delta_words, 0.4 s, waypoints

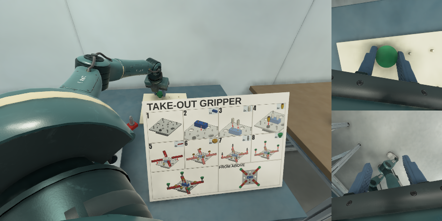R 485 357 -226, 0 100 0, -5 0 -100, 60. L -31 493 731, 13 91 39, 95 0 -30, 38. Base. Head 50 40. Camera 524, 0 64 77, 100 0 0

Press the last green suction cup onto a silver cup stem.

R right 0 L left 1 up 8 near 1 close 10 B500500500
